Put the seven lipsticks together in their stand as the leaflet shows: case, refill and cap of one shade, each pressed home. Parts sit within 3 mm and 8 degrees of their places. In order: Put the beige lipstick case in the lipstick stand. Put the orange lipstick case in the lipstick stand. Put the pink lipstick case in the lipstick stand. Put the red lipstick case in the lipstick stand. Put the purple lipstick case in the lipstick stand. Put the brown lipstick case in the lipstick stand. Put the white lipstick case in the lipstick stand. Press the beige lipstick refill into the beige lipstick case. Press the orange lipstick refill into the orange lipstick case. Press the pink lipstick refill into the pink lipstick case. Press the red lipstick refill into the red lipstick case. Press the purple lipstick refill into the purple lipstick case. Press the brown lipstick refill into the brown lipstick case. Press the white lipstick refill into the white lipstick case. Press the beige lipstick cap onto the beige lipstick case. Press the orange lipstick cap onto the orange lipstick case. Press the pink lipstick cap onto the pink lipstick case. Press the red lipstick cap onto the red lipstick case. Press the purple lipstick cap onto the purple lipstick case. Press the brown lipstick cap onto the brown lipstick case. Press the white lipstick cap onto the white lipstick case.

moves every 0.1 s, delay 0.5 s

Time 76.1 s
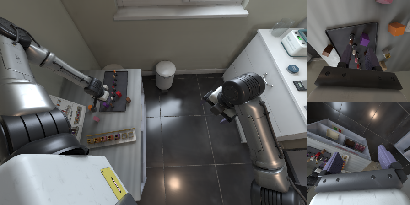C566 R562621294500600500565500424094e586606222 L422690337500600499403500526039e385571336

L494524519500488500500
L496530509500493500500
L499530502
L501526500
L501521500
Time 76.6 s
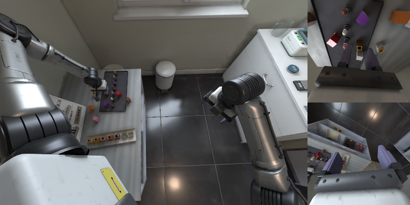C566 R562621294500600500565500424094e586606222 L416690353500600500400500495039e385570337

L500515500
L500511501
L500507501
hold
L500501499
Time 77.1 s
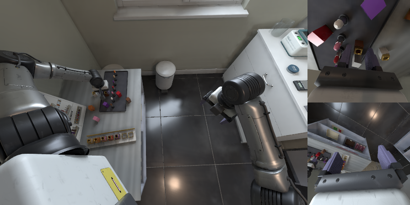C566 R562621294500600500565500424094e586606222 L415704358500600499401500483039e376594324

hold
L500500500500500500479
hold
hold
hold
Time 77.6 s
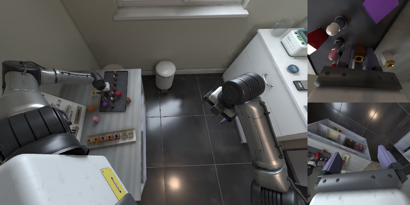C566 R562621294500600500565500424094e586606222 L415709359500600500401500484039e377600321

hold
hold
hold
hold
L500500500500500500490
hold
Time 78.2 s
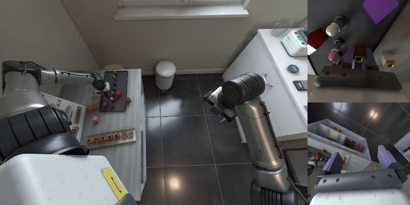C566 R562621294500600500565500424094e586606222 L415709359500600500401500484024e377600321

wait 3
L500496500
L499489500
L499477500
L500467500500501500500
L503463496500504500500
L507465489500507500500
L512476479499512500500
L515488472499516500500
L516496467499518500500
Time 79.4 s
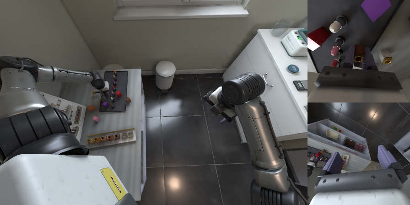C566 R562621294500600500565500424094e586606222 L414704358500600500401500484024e376595324

L517498467500518500500
L518498470500518500500
L518499470500518500500
L517500469500519500500
L517501469500519500500
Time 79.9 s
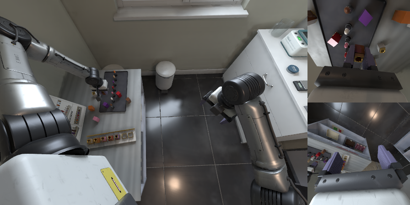C566 R562621294500600500565500424094e586606222 L419690351500600500400500500024e385571337

L517501468500518500500
L516501467499518500500
L515501468499518500500
L515501469500518499500
L515500470500518499500
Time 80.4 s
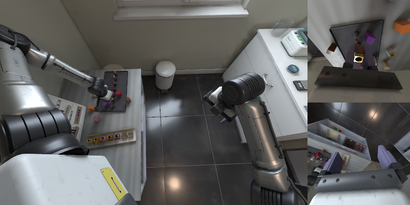C566 R562621294500600500565500424094e586606222 L428689335500600500405500533024e381576333

L515501470500518500500
L517501470500518500500
L518502468500518500500
L517501468500518500500
L515501469500518500500
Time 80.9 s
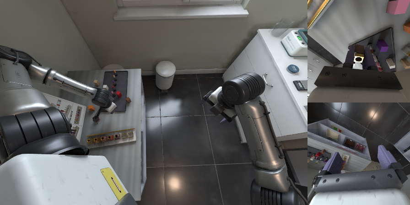C566 R562621294500600500565500424094e586606222 L436690319500600500421500561024e375589325

L514500470500518500500
L515499469500518500500
L515500470500518500500
L514502473499516500500
L512508479499513500500
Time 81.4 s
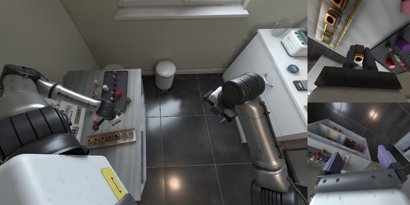C566 R562621294500600500565500424094e586606222 L445690302500600500445500584024e375604317

L509514486500510500500
L505519492500506500500
L502519496
L500516499500501500500
L500512500
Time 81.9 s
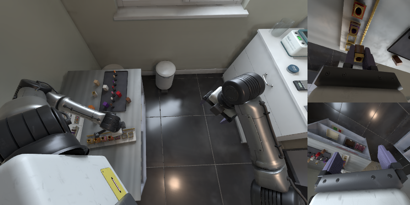C566 R562621294500600500565500424094e586606222 L452690287500600500474500597024e379617310

L500507500
L500503500
hold
hold
hold
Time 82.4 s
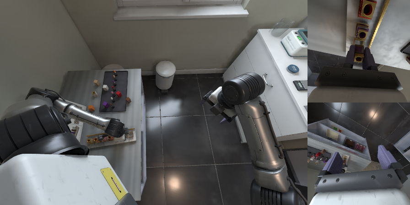C566 R562621294500600500565500424094e586606222 L455699283500600500484500599024e381624306

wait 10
L499502500
L499503499
L499504499
L500503499
hold
hold
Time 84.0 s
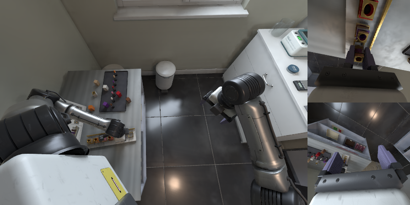C566 R562621294500600500565500424094e586606222 L455701283500600500484500599024e382625305

L500500500
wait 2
L499500500
hold
L499502500
L500504500
L500504499
L498505499
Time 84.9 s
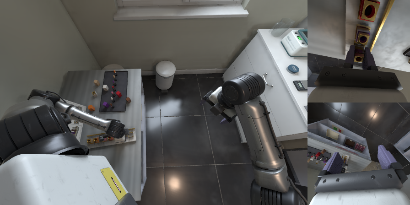C566 R562621294500600500565500424094e586606222 L455702283500600500484500599024e382625304

L498505500
L498505500
L499504500
L499503500
L498503500
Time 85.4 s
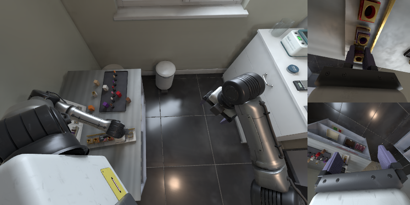C566 R562621294500600500565500424094e586606222 L454703283500600500484500599024e382626304

L498504500
L500500500
L499500500
hold
hold
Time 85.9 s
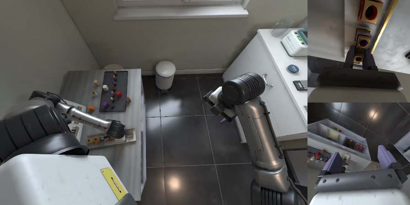C566 R562621294500600500565500424094e586606222 L454705283500600500484500599024e382626304

hold
hold
L499500500500500500521
hold
hold
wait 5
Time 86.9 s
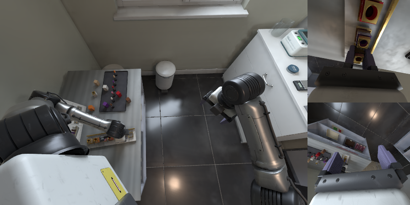C566 R562621294500600500565500424094e586606222 L454705283500600500484500599024e382626304

hold
Le505498509
Le509495518
Le511494521
Le511494520
L500499500e510494518
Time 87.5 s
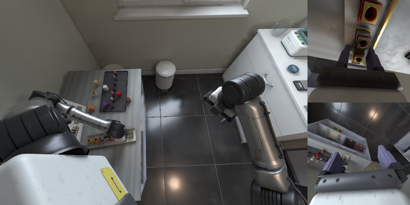C566 R562621294500600500565500424094e586606222 L454705283500600500484500599045e382626304

L500496500e506495512
L500491500
L499483499
L498475501
L492470510500499501500
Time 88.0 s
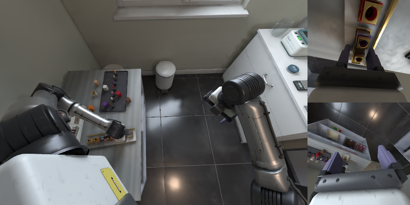C566 R562621294500600500565500424094e586606222 L454705283500600500484500599045e386624311

L484471520500498501500
L477480529500497500500
L473491533500496500500
L472497535500496500500
L472499536500496500500
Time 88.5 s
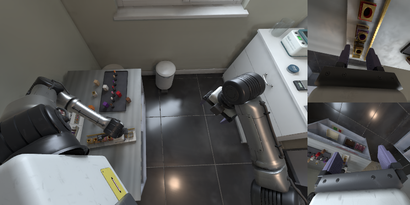C566 R562621294500600500565500424094e586606222 L454697283500600500484500599045e386620316

L470499537500496500500
L468499538500496500500
L469499539500496500500
L470499539500496500500
L470500538500497500500
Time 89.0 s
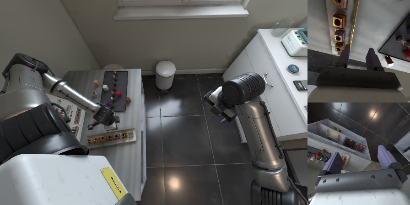C566 R562621294500600500565500424094e586606222 L441689299500600500478500598045e381599326

L469501538500497500500
L469501537500496500500
L470500537500496500500
L471500538501496500500
L472501539501496500500
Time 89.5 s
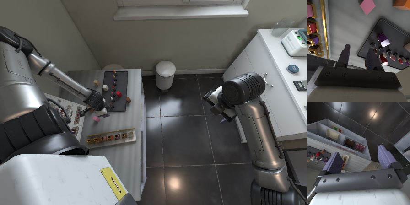C566 R562621294500600500565500424094e586606222 L425689318500600500471500596045e381577333

L470501538500496500500
L470501536500496500500
L471502534500497500500
L474505531500497501500
L479514525500497500500
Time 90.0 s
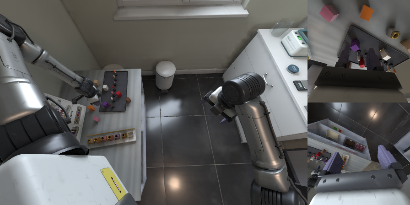C566 R562621294500600500565500424094e586606222 L410689338500600500465500594045e384566336

L486524518500498500500
L493530509
L498529503
L500525500
L499522499
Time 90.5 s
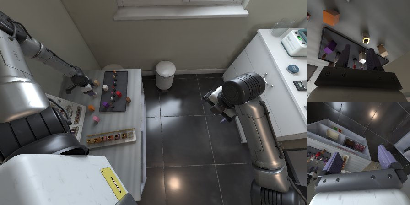C566 R562621294500600500565500424094e586606222 L395691356500600500459500591045e385565337

L500517499
L501512499
L500507500
L499504500
hold
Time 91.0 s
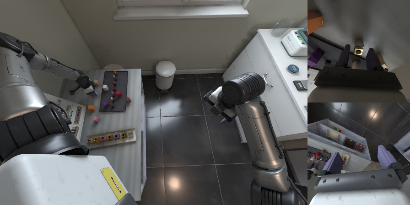C566 R562621294500600500565500424094e586606222 L393705359500600500458500591045e380582331

L500500500
L500500500500500500473
hold
hold
hold
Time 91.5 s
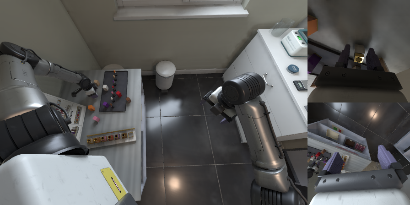C566 R562621294500600500565500424094e586606222 L392710359500600500458500591045e379588329

hold
hold
hold
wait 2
L500500500500500500490
hold
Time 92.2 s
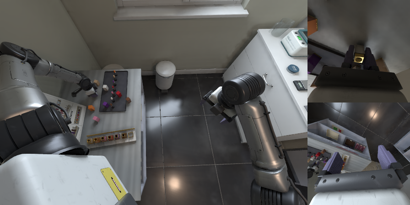C566 R562621294500600500565500424094e586606222 L392710359500600500458500591024e379589329

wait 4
L500495500
L500489500
L500479501
L502471500
L505464495
L510464488500501500500
L519473478500502500500
L527485470499503500500
L533494466499504500500
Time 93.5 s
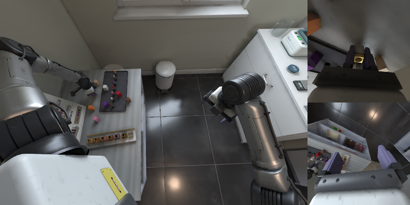C566 R562621294500600500565500424094e586606222 L392705359500600500458500591024e380583331

L534498466500504500500
L534500467500503499500
L534501467500503499500
L535501466500503500500
L534500466500504500500
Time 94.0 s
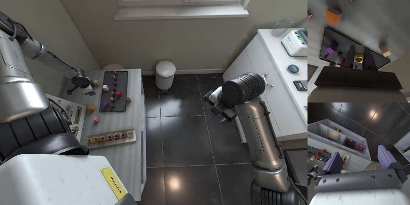C566 R562621294500600500565500424094e586606222 L400691351499600500460500592024e385565337

L533500466500504500500
L531500466500503500500
L531500465500503500500
L532500464499504500500
L533500465499504499500
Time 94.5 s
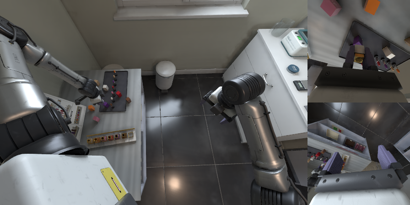C566 R562621294500600500565500424094e586606222 L417690333500600500466500594024e383570335

L534499467500504499500
L533499467500503500500
L532500466500503500500
L532500466500504500500
L532500466500504500500
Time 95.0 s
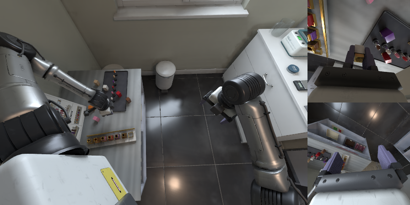C566 R562621294500600500565500424094e586606222 L434690315499600500473500596024e381584331

L532501468500503500500
L530504471500503500500
L523510477500503500500
L515516483
L507520492
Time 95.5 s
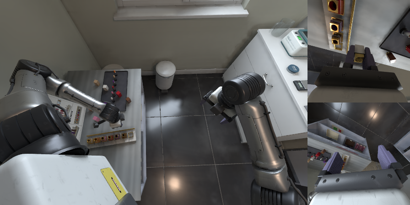C566 R562621294500600500565500424094e586606222 L451690298500600500479500598024e383606323

L502519498
L500515501
L500511501
L500507500
L499503499
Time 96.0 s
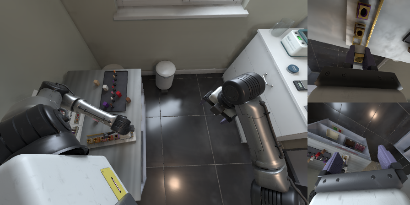C566 R562621294500600500565500424094e586606222 L464694285500600500484500599024e390626314

hold
hold
hold
hold
L501501501
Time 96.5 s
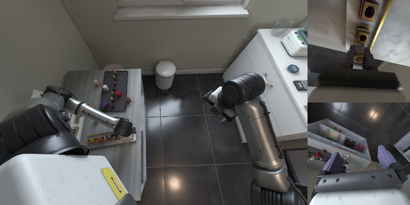C566 R562621294500600500565500424094e586606222 L465701284500600500484500599024e392629311

L502501501
L501502501
L500502500
L499503500
L500503500
L500504500
L500504499
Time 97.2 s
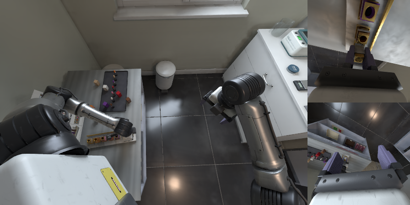C566 R562621294500600500565500424094e586606222 L465701284500600500484500599024e392629311

L500505499
L499507499
L499507500
L499505499
L500500500
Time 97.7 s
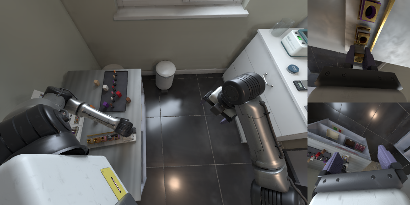C566 R562621294500600500565500424094e586606222 L465703284500600500484500599024e392630311

hold
hold
hold
hold
hold
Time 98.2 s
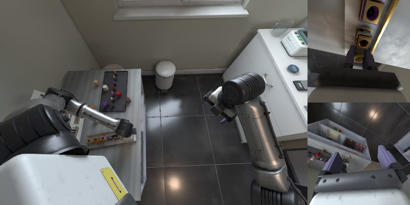C566 R562621294500600500565500424094e586606222 L465705284500600500484500599024e392631310

L499500499500500500515
L499500499500500500511
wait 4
L501496501
L500491501
L501482502
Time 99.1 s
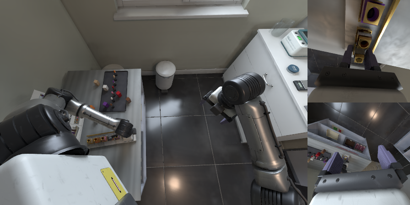C566 R562621294500600500565500424094e586606222 L465705284500600500484500599035e392631310

L500474503
L497468509
L493468518500501500500
L488477531
L485488540500502500492
L483496546
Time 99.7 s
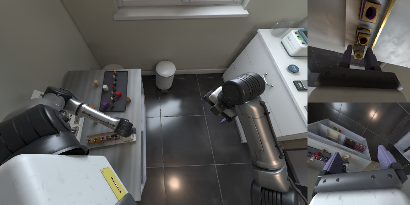C566 R562621294500600500565500424094e586606222 L465702284500600500484500599035e392629311

L483498549500501500500
L483499548500501500500
L484500547500502500500
L483499545500502500500
L483497545
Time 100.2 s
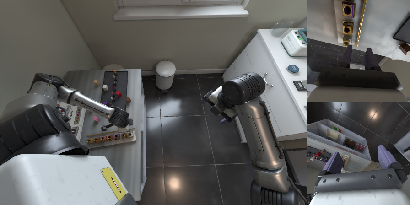C566 R562621294500600500565500424094e586606222 L460689296500600500486500599035e387616321

L483497547500501500500
L484499548500502500500
L484500546
L484500544500502500500
L483500545
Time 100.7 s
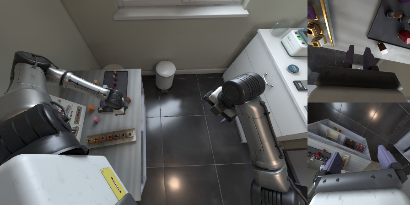C566 R562621294500600500565500424094e586606222 L452688320500600500488500599027e384597330

L482500547501502500500
L482500547
L482499547500501500500
L484499547500501500500
L484499548500502500500
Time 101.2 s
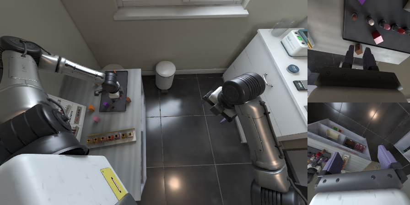C566 R562621294500600500565500424094e586606222 L443688344500600499491501600027e384586334

L484501548
L484504546501502501500
L485512539
L488520530
L493527516500501500500
